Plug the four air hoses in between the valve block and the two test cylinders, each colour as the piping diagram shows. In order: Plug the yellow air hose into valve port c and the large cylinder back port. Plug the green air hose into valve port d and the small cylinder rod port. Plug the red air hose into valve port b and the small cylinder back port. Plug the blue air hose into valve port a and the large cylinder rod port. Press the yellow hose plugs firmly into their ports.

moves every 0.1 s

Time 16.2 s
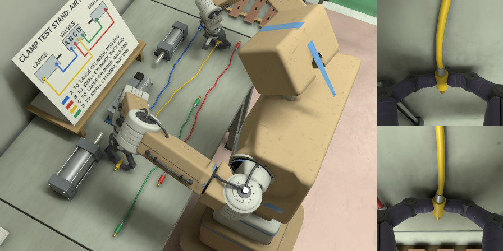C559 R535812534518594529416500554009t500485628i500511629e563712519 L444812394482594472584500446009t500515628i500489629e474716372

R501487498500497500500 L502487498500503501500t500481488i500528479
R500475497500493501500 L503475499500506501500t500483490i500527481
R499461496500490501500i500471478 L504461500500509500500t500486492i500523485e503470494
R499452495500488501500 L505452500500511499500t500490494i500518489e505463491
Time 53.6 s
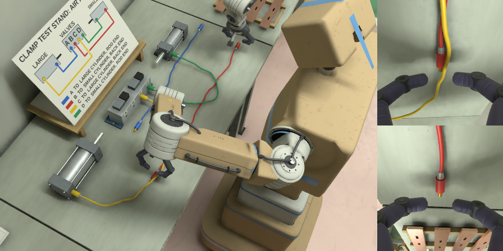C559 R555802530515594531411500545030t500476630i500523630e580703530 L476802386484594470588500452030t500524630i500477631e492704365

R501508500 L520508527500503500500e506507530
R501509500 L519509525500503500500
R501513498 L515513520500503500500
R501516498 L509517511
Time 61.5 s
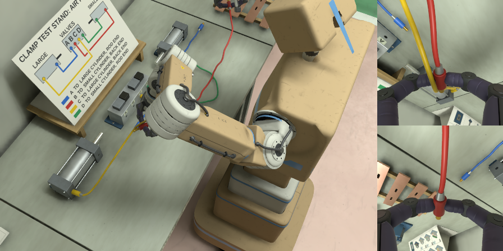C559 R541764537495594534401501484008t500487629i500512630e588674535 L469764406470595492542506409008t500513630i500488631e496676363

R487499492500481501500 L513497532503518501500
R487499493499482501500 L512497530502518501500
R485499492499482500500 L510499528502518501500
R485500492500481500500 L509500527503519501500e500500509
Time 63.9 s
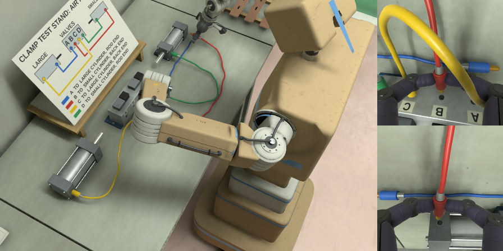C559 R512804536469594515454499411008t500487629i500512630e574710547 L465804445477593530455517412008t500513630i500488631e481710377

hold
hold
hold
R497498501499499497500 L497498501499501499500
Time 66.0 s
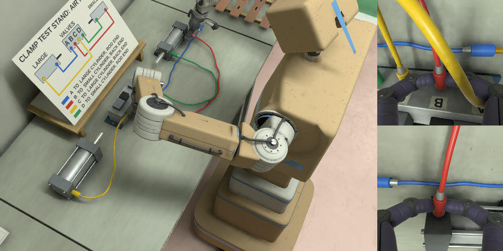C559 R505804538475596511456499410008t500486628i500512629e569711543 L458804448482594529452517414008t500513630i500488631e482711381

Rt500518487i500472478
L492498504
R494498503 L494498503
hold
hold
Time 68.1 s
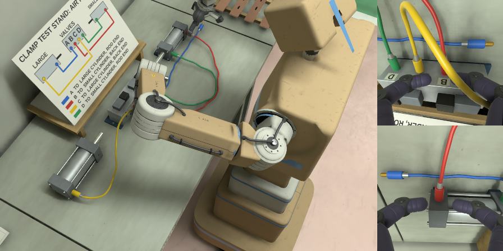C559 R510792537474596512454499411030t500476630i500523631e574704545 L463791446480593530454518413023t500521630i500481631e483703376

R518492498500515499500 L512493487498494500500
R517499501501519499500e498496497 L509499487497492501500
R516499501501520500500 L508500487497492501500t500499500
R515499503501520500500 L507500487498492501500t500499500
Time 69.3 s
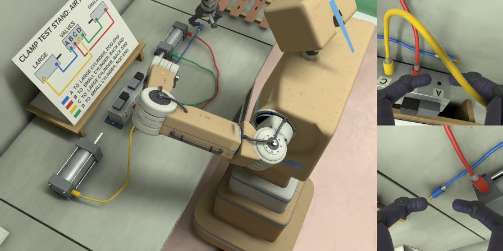C559 R519794546493595530403501475030t500476630i500523631e569703541 L463794434470595512486508401021t500519630i500481631e484701379

R498502512501519500500 L492502496498492501500
R498502512501519500500 L493502496498492501500
R498502511502520500500 L493502496498491501500
R498502510502520500500 L494503496498491501500
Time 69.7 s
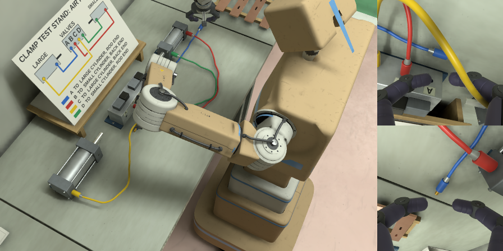C559 R518795551502595532400501503030t500476630i500523631e564706537 L460795433468595505498505400021t500519630i500481631e484702382

R498503509501519501500e485507486 L494503496497492501500
R499505511501519501500e483509484 L493505495497492501500
R499507512501519500500e484513484 L493508495498492501500
R500511509501519500500 L495511495498492501500
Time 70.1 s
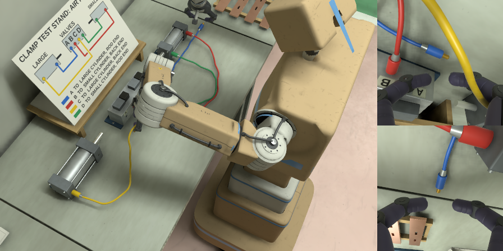C559 R517798556511594531405501531030t500476630i500523631e559709532 L457798431467594498510501400021t500519630i500481631e485705386

R501512506502518501500 L498512496498493502500
R502508502502512501500 L500507497499495501500
hold
R502498499500500500500
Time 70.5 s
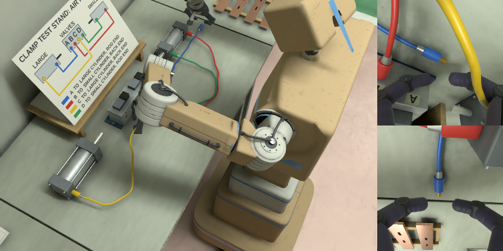C559 R517802557515594530410500544030t500476630i500523631e555714528 L456801430466594495516500401021t500519630i500481631e485707388

R502498499 L501499499
hold
hold
hold
R503498499
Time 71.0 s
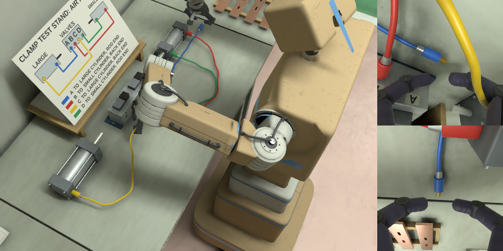C559 R517802557515594530410500544030t500476630i500523631e555714528 L456801430466594495515500401021t500519630i500481631e485707388

hold
R503499499
hold
hold
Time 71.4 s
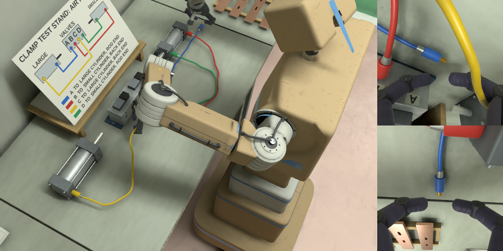C559 R517802557515594530410500544030t500476630i500523631e556714529 L456801430466594495515500401021t500519630i500481631e485707388

R502498499
R502504498 L500505500t500510500i500492499
R502516496 L497517501500501501500t500512500i500492500
R502522495501499500500 L498523500500500500500t500511500i500493500e500517509
R502519497 L501520499500497500500t500506500e501513508
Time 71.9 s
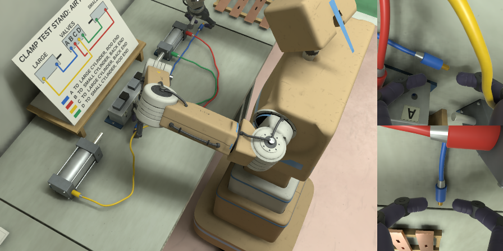C559 R517807556515594531410500544030t500476630i500523631e555718528 L455808430466594494515500401039t500530630i500475631e484711390

R501512498 L505513499500493500500
R502506499 L508506499500488501500t500501500
L511502499500484500500t500499500
R502501500 L511500500499482500500t500498500i500499500
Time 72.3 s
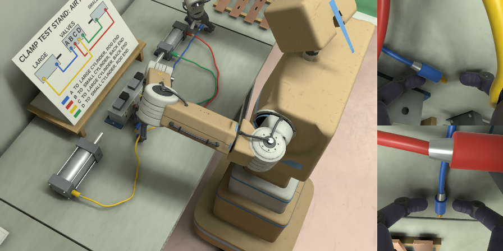C559 R517811556515594531410500543030t500476630i500523631e554721528 L457811429467594490531501405042t500532630i500474631e485715393

L511500500499482500500t500497500i500498500
L510499500499482500500t500497500
L509499499499482500500t500497500e510505518
L509499499499481500500t500497500e511502519
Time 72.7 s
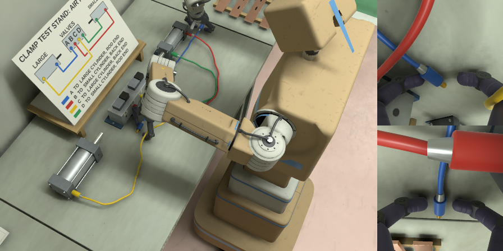C559 R517812556515594531410500543030t500476630i500523631e554721528 L461811429471594482555500416040t500529630i500472631e487717398

L508498500499482500500e509501517
L507498500500482500500i500501500
L506499499500482500500
L506500499500482500500e509504514
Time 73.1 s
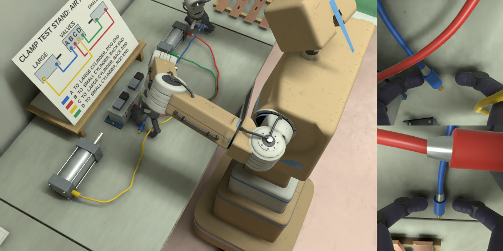C559 R517812556515594531410500543030t500476630i500523631e554721528 L464811430477594474575500434038t500527630i500472631e490718403

R502499499 L506499500500482500500e510504515
L505499500500482500500e509507513
L505500499500486500500
hold
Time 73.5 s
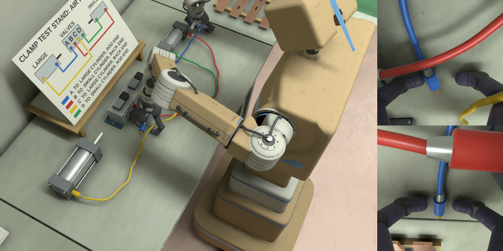C559 R517812556515594531410500543030t500476630i500523630e554721528 L466812430484594470589500454037t500527630i500473630e493719408

L501499499500498500500
L501499498
hold
hold
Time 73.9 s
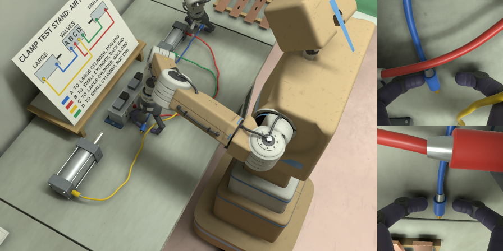C559 R517812556515594531410500543030t500476630i500523631e554721528 L466812430485594469589500455037t500527630i500473630e493720408

hold
Rt500506500i500495500 Lt500496500i500505500
hold
Ri500495500 Lt500496500i500505500
Rt500502500i500495500 Lt500497500i500505500
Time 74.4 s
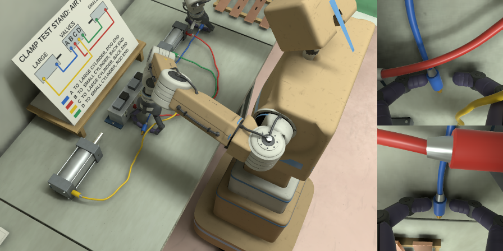C559 R517812556515594531410500543020t500482630i500519631e554721528 L466812430485594469589500455029t500523630i500478630e493720408

Rt500502500i500495500 Li500505500
Rt500502500i500495500 Lt500498500i500505500
Rt500503500i500495500 Lt500497500i500505500
Rt500504500i500495500 Lt500496500i500505500
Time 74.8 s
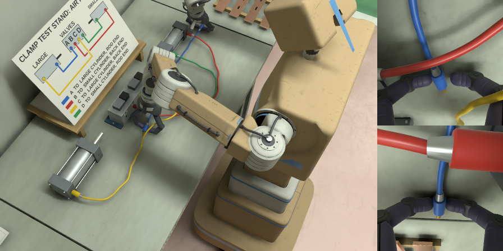C559 R517812556515594531410500543013t500484630i500514631e554721528 L466812430485594469589500455021t500521630i500483630e493720408

Rt500504497i500492495 Lt500496500i500505500
Rt500511492i500481487 Lt500496500i500505500
Rt500518486i500472476 Lt500496500i500505500
Rt500518487 Lt500496498i500508496
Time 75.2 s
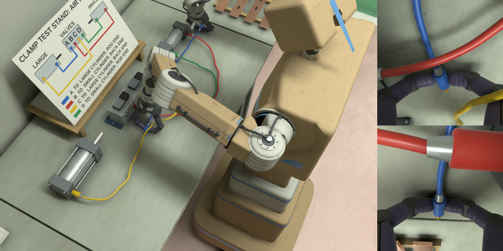C559 R517812556515594531410500543009t500486629i500512629e554721528 L466812430485594469589500455013t500517630i500487631e493719408

Rt500519488i500472479 Lt500487492i500520487
Lt500480486i500529476
R503495498 L502496498500501500500t500480486i500529477
R507486495500497500500i500471478 L505487497500504500500t500484490i500524483
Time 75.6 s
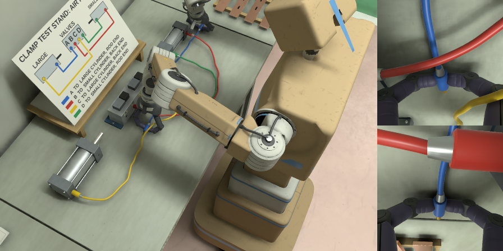C559 R517811556515594531410500543009t500487628i500512629e555720528 L466812430484594470589500455009t500515629i500490629e493719408

R512476492500494499500 L509476496501506500500t500487493i500520489e497477492
R517466487500491499500 L514465495501509501500t500490495i500515492e499462489
R522459484500490499500e518460512 L518459492501510500500t500489494i500517491e502456486
R527456482500489498500e521456508 L522457490501511500500t500486492i500521487e504456484
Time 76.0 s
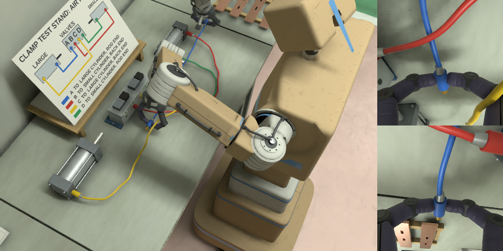C559 R523799552511594533405500532008t500487628i500512629e562707535 L471799429480594473583502444010t500515630i500489630e492705402

R532455479500488497500e523454503 L525455489501512500500t500484490i500524484e508455483
R534457478500489497500e525457501 L526457488501512500500t500482488i500526480e510459482
R535458478500490498500e526458497 L526459487501511500500t500481487i500529478e513460483
R534460478500490498500e526461494 L525461488501510499500t500480486i500530476e516463483
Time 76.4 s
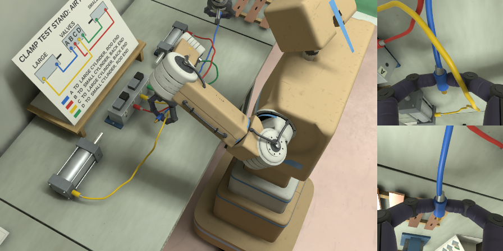C559 R536782544507593536401502516008t500487628i500512629e573688536 L481782425474594479572504431009t500515630i500489630e496686394

R532463479500490497500e526462490 L525463490500510499500
R528467481500492497500e524469490 L522466491500509499500i500530476
R524471483500493498500e522477493 L519470492500507499500
R520476486499495498500e518484496 L516476493500506499500
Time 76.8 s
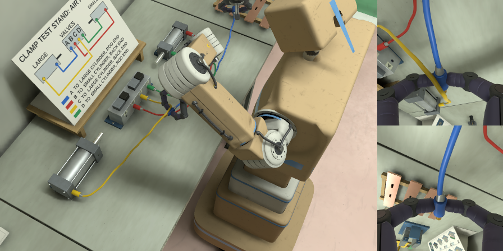C559 R548768536504593538400503503008t500487628i500512629e584675533 L490769422472595483562505422009t500514630i500489631e502675387

R516482490499496498500e514489497 L513481495500505500500e511485490
R510489494 L510486496t500479484i500534472e509489494
Lt500479484i500536469
Lt500479484
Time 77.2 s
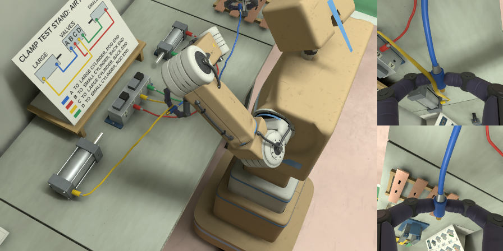C559 R552764534504593537400505499008t500487628i500512629e589671533 L492765421472595484559504419010t500512631i500485635e505671385

Lt500479483i500538466
hold
Lt500479482i500539466
R502499497
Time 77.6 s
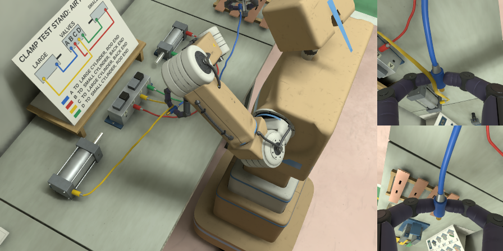C559 R552764534504593537400505499008t500487628i500512629e589671533 L492765421472595484559504420010t500511631i500485635e505671385

hold
hold
hold
B500501500
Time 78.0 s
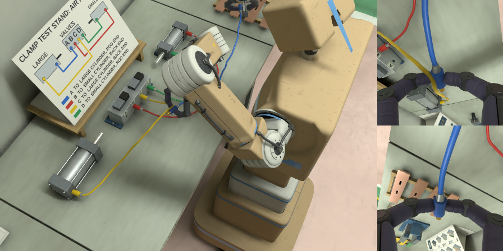C559 R552764534504593537400505499008t500487628i500512629e589671532 L492765421472595484559504420010t500511632i500485635e505671385

B500507500
B500518500
Lt500479482 B500530500
Li500540465 B500540500
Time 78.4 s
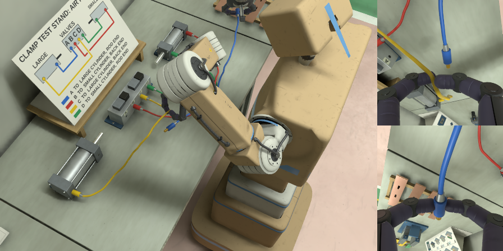C559 R548764526504593537400505499008t500487628i500512629e585671526 L488765415472595484559504419000t500498622i500488635e502671379

Lt500488491i500539463 B499549501
Lt500494499i500535468 B499558501
Lt500496502 B499563501
Lt500498503i500533470 B500567501
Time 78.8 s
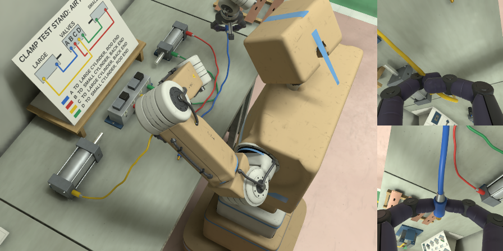C559 R537764505504593537400505499008t500487628i500512629e575671505 L478765394472595484558503419000t500489618i500493633e492671359

L501498495500500500500t500498502i500534469 B500481500
Lt500498501i500535467
L513494509
R516505514 Lt500496500i500530469
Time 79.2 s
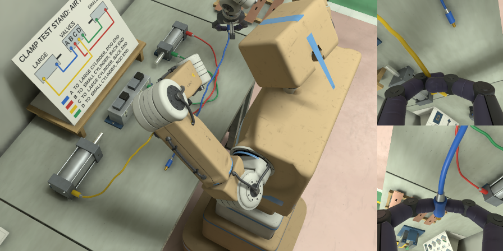C559 R542765511504593536400504500008t500487628i500512629e579672508 L483765401472594483558502418000t500491619i500500632e493671364

Li500529470
hold
hold
hold
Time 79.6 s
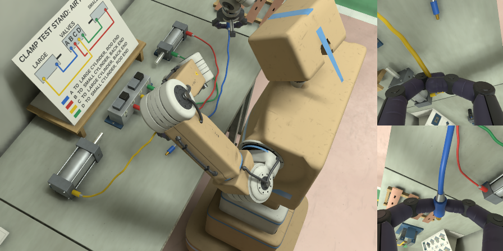C559 R540763511505593537400506499008t500487628i500512629e576671510 L481766399473595484559503419000t500492619i500500632e494672364

L505497505500500501500
hold
L501499499500500500500 B500500500
hold
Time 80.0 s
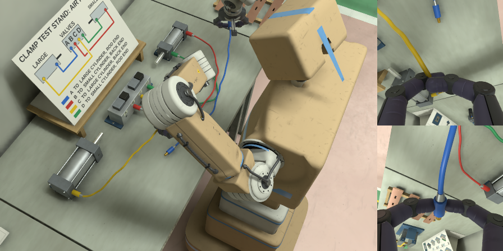C559 R541764512504593537400505499008t500487628i500512629e577672511 L482766401473595484559503419000t500492619i500500632e494672365

R500499499
hold
hold
hold
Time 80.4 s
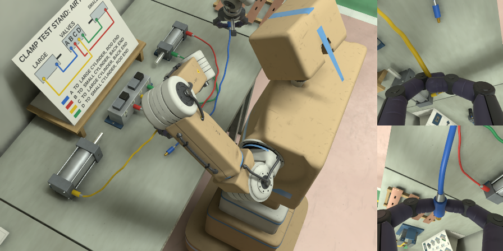C559 R541764512504593537400505499008t500487628i500512629e577672511 L482766401473595484559503419000t500492619i500500632e494672365

R499498500 B497500500
R496498502 B494499500
R494498503 B491499500
R492499505 B489500501
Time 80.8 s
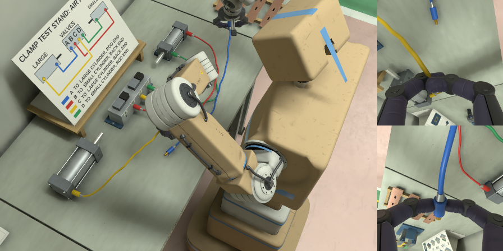C559 R541764512505593537400505499008t500487628i500512629e578672510 L485766400473595484559503419000t500492619i500500632e496672364

R489499505 B487500501
R488498505 B486500500
R489498506 B486500500
R491498506t500517489i500471477 B486500500
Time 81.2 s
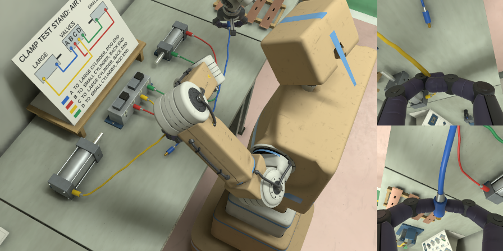C559 R540764512505593537400505499008t500487628i500512629e580673507 L489766397473595484559503419000t500491619i500499633e501672362

R491499505 B487500500
R493499503 Li500529469 B490500500
R496498502 B493500500
R499498501 Li500530468 B496500500
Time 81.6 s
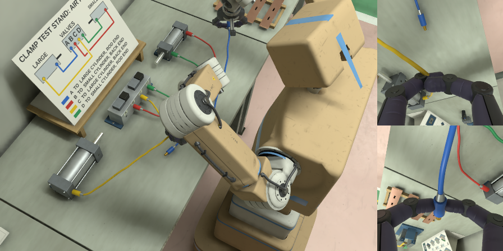C559 R540764512505593537400505499008t500487629i500512629e582674504 L491767396473595484559503419000t500490620i500499633e505673360

hold
hold
hold
L502498499500500500500
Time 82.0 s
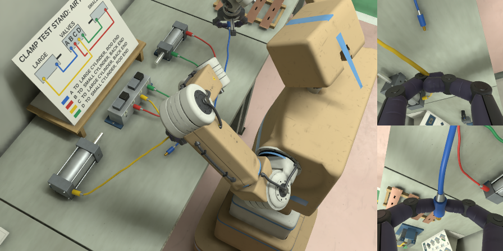C559 R540764512504593537400505499008t500487629i500512629e583674504 L492767396473595483559503420000t500488619i500499633e505672360

L502501499t500498500i500529468
L502515505500498501500t500505505i500520478
L501534512499496501500t500521510i500498492
L498547518499494501500t500531512i500479499
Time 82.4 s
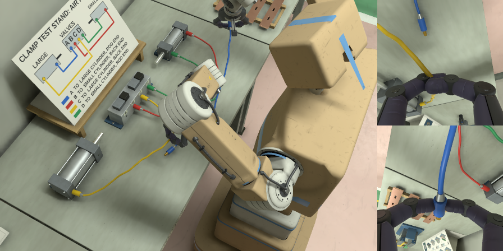C559 R541764512504593537400505499008t500487629i500512629e583674504 L491777399474595480563501423000t500493615i500503628e503678366

L496549520499494501500i500473500
L496545518500494501500t500532516i500467503e498536532
L497541516500495501500t500517507i500484500e498536526
L498534512500496501500t500506502i500496500e496536519
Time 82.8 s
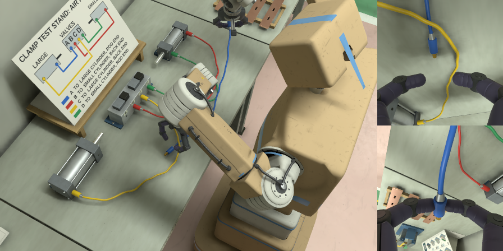C559 R541764512504593537400505499008t500487629i500512629e582674504 L489796406476594476570500428035t500525631i500473630e501694380

L498528509500497500500t500500501i500502500
L499515505500498500500t500498499i500504500
L500505501
L501500499501500501500
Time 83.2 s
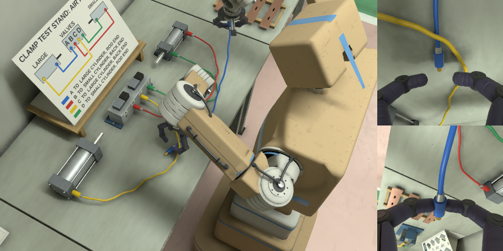C559 R541764512504593537400505499008t500487629i500512629e582674504 L489802408476594475572499430030t500524630i500477630e500702384

hold
hold
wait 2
L500498498
L500498497
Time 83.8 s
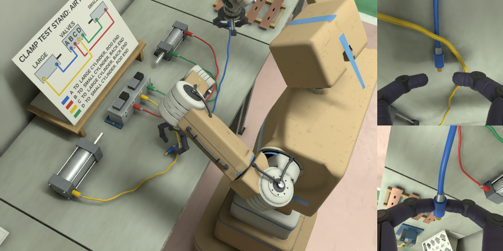C559 R541764512504593537400505499008t500487629i500512629e582675504 L489802408476594476572500430030t500524630i500477630e500702384

hold
hold
hold
L505482496
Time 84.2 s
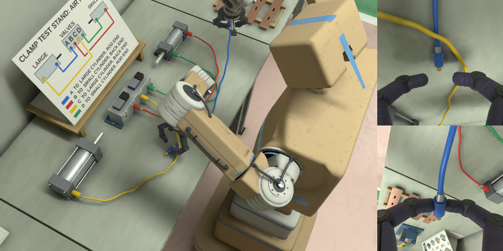C559 R541764512504593537400505499008t500487629i500512629e582675504 L489801408476594475572500430030t500524630i500477630e500702384

L509465494
L511456493
L511459493e510469490
L507475495e509479495
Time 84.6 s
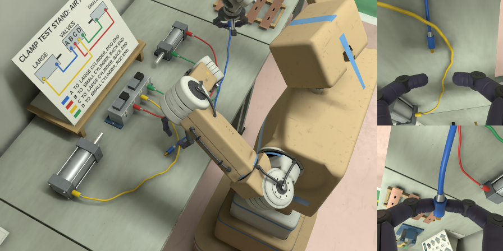C559 R541764512504593537400505499008t500487629i500512629e582674504 L493785406475594476571501430030t500524630i500477630e502690379

L503490497
hold
hold
B500499500
